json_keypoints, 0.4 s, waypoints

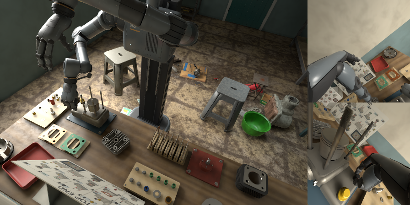R 502 -212 60, 0 0 -100, 94 34 0, 3, tips 17 32 123, 24 58 125, 6 45 64, -14 43 56. L 579 -112 455, 0 0 -100, -100 0 0, 96, tips 17 13 122, 29 -106 123, 6 -107 125, -18 -107 121. Base. Camera 946 400 832, -65 -24 -72, -43 90 9
{"right": {"points": [501.9, -211.6, 180.0, 491.6, -216.0, 60.0, 513.0, -208.2, 60.0], "thumb": [16.6, 32.3, 122.9], "index": [24.5, 57.7, 124.6], "middle": [5.6, 45.4, 63.9], "ring": [-13.6, 43.1, 56.0]}, "left": {"points": [579.0, -111.9, 575.3, 521.0, -111.9, 455.3, 637.0, -111.9, 455.3], "thumb": [16.8, 12.6, 122.0], "index": [29.1, -106.0, 123.5], "middle": [5.6, -106.9, 124.6], "ring": [-18.0, -107.0, 121.0]}, "base": [0.0, 0.0, 0.000]}

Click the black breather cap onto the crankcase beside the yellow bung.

{"right": {"points": [502.0, -211.1, 171.9, 493.0, -215.0, 51.9, 511.8, -208.2, 52.0], "thumb": [19.7, 50.3, 116.9], "index": [23.5, 40.7, 117.4], "middle": [5.6, 44.6, 64.4], "ring": [-13.4, 43.2, 56.0]}, "left": {"points": [579.6, -111.9, 575.0, 521.6, -111.9, 455.0, 637.6, -111.9, 455.0]}}
